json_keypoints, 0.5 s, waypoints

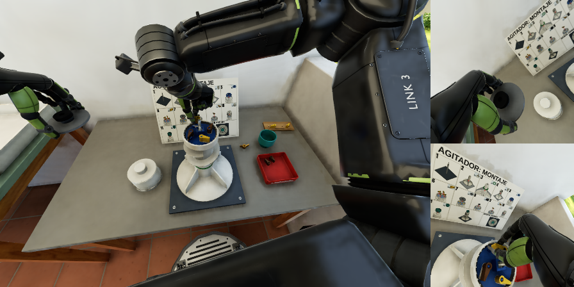R 445 -43 302, 0 0 -100, 84 -54 0, 0, tips 15 36 124, 16 56 125, 6 43 71, -10 41 63, -22 40 57. L 435 258 360, 0 -1 -100, -98 17 0, 80, tips 15 -3 125, 21 -99 126, 4 -97 126, -12 -94 121, -28 -95 107. Camera 97 -18 582, 62 -16 -77, -25 -97 0
{"right": {"points": [445.7, -42.8, 421.7, 437.0, -37.5, 301.7, 453.8, -48.4, 301.7], "thumb": [14.8, 35.8, 124.1], "index": [16.1, 55.8, 125.4], "middle": [6.4, 43.3, 71.3], "ring": [-9.6, 41.0, 63.2], "little": [-21.5, 39.5, 57.3]}, "left": {"points": [435.3, 258.5, 480.0, 385.8, 266.4, 360.0, 484.4, 249.1, 360.0], "thumb": [15.3, -3.2, 124.6], "index": [20.9, -99.4, 126.2], "middle": [4.4, -97.2, 125.7], "ring": [-12.4, -93.7, 121.5], "little": [-28.1, -94.9, 107.1]}}

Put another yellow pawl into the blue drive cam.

{"right": {"points": [447.1, -43.4, 418.2, 438.2, -37.8, 298.2, 455.1, -49.5, 298.1], "thumb": [17.0, 47.9, 121.1], "index": [18.1, 44.8, 121.5], "middle": [6.4, 43.4, 67.3], "ring": [-9.6, 41.0, 60.0], "little": [-20.5, 40.5, 55.1]}, "left": {"points": [435.4, 258.4, 480.1, 393.2, 265.0, 360.1, 477.2, 250.3, 360.1], "thumb": [16.3, -25.2, 124.6], "index": [18.9, -91.4, 128.2], "middle": [4.8, -85.8, 125.5], "ring": [-12.4, -93.5, 121.5], "little": [-28.1, -95.8, 107.2]}}
